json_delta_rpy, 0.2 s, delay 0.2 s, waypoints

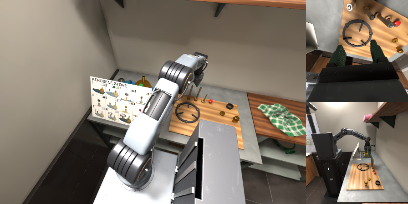R -124 -568 227, 0 0 -100, -87 -50 0, 66. Base. Head -75 52. Camera -41 94 835, 16 -59 -79, -97 -26 0

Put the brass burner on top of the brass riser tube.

{"arm": {"position": {"x": 0.7, "y": -0.3, "z": -0.7}}, "base": {"forward": -116.8, "left": -0.1, "turn_left": 0.1}, "head": {"pan": 1.0, "tilt": 0.1}}
